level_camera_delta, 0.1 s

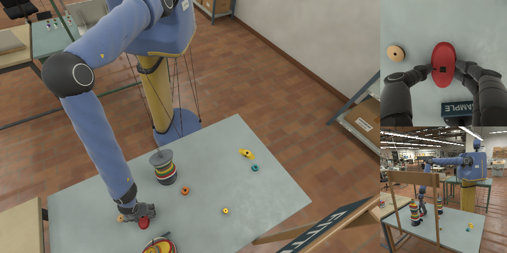R -259 1052 172, 0 100 0, 95 0 30, 51, tips 0 -37 176, 15 36 178, -15 36 178. Base. Camera 1076, -1 82 57, 100 1 0

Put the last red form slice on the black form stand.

R499500501500500500484t500509498i500492499m500492499 B500500500
